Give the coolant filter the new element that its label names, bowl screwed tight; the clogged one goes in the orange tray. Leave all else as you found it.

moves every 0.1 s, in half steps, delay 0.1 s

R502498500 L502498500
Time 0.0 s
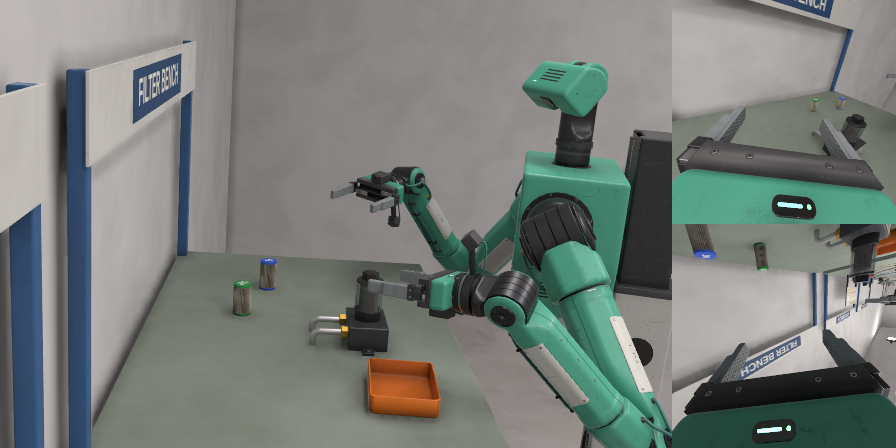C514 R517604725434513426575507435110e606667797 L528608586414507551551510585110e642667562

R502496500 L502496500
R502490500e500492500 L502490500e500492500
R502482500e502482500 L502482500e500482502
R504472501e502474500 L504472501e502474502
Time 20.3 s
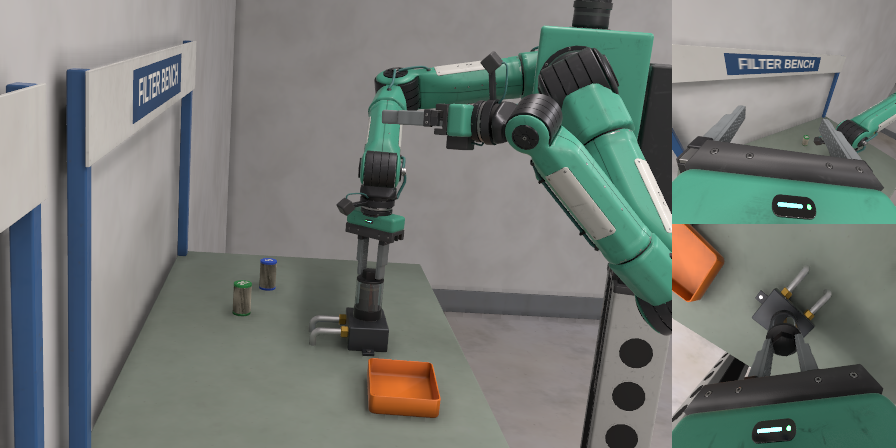C514 R526626653499600500419500559033e541541740 L528539586414507551551509585110e642598562

R504498503
hold
hold
hold
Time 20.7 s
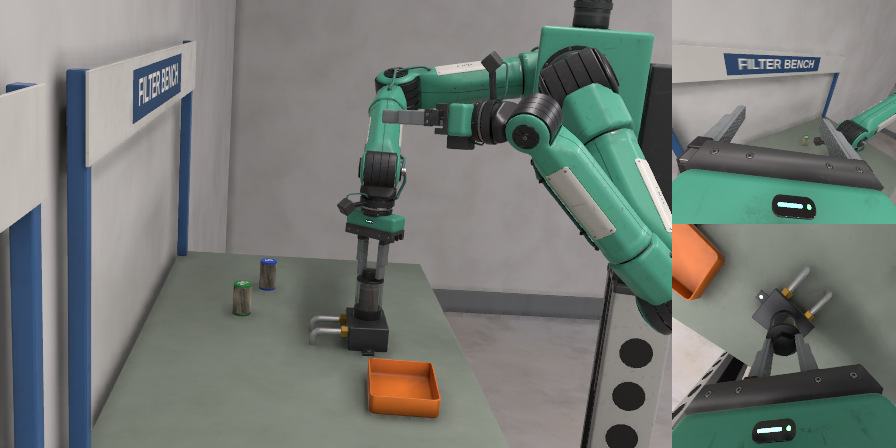C514 R526626653499600500419500558033e541541740 L528538586414507551551510585110e642598562

R502498502
hold
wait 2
R502498502500500500510
hold
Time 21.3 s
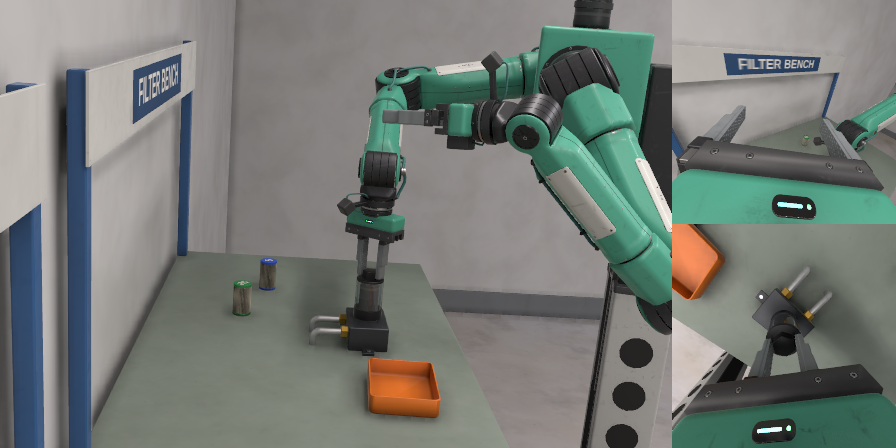C514 R526626653499600500419500558033e541541740 L528538586414507551551510585110e642598562

hold
R504498501500514500500
R508496503500536500500
R508496503500564500500
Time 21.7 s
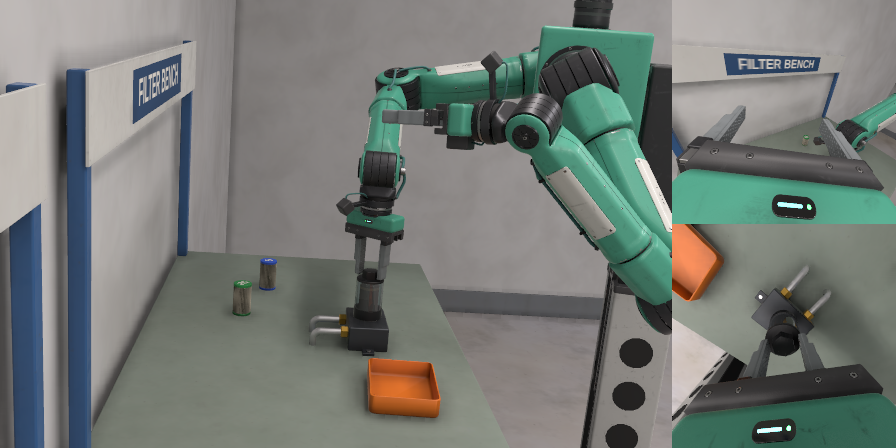C514 R526626653500600500424500565043e541541740 L528538586414507551551510585110e642598562

R504496503500588500500
R502498502500600500500
R502498502500604500500
R504498503500604500500
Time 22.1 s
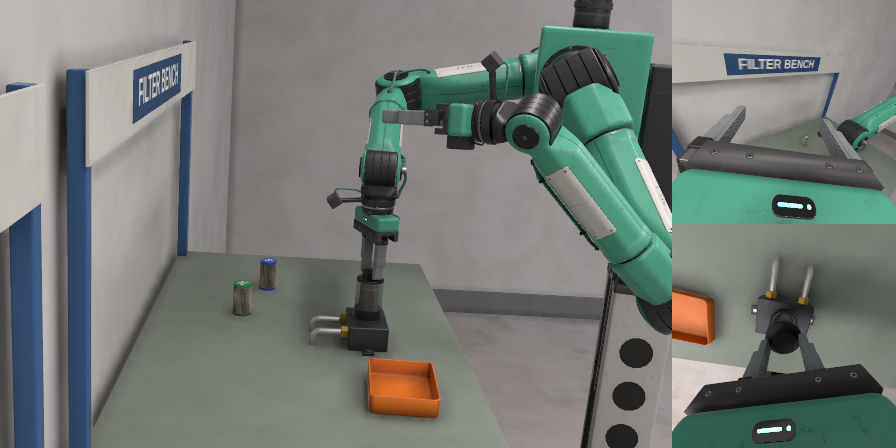C514 R526626653500600500482500598043e541544741 L528538586414507551551510585110e642598562

R504498501500604502500
R502498500498604502500
R502498502498604500500
R502498502500604500500
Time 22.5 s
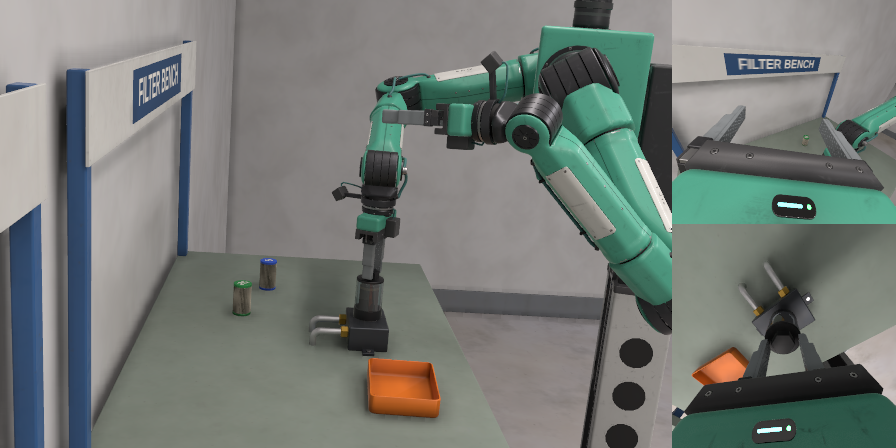C514 R526625653500600500558500581043e542548742 L528538586414507551551510585110e642598562

R502498500500604502500
R504498501500604502500
R504498501500606500500
R502498500498604500500
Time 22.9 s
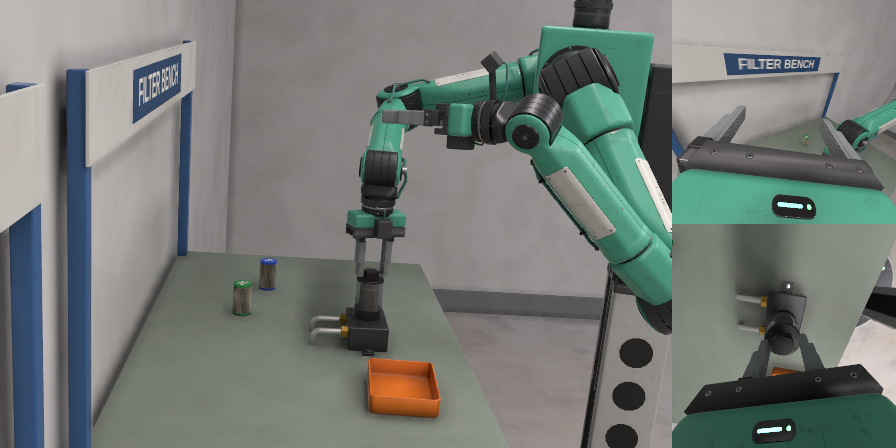C514 R526625654500600500597500524043e543551742 L528538586414507551551510585110e642598562

R502498502500604500500
R502498500500604500500
R502498500500604502500
R502498502500604502500
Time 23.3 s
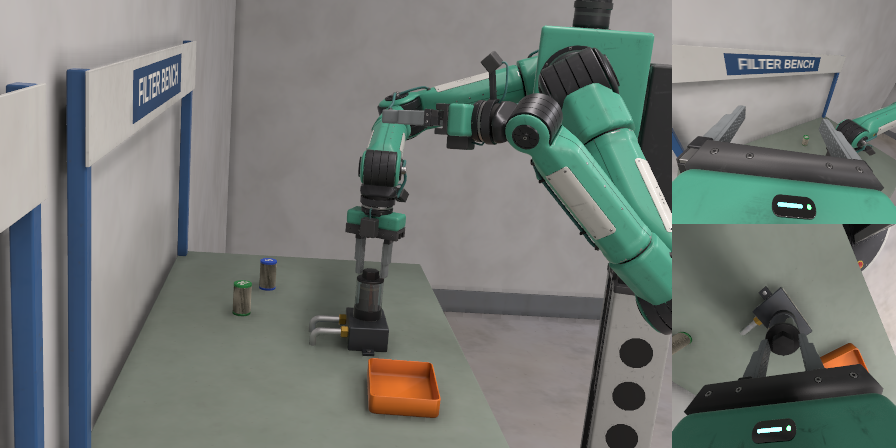C514 R526625653500600500579500439043e545557743 L528538586414507551551510585110e642598562

R504498503500604500500
R502498500500606500500
R502498500500604502500
R502498500500604502500
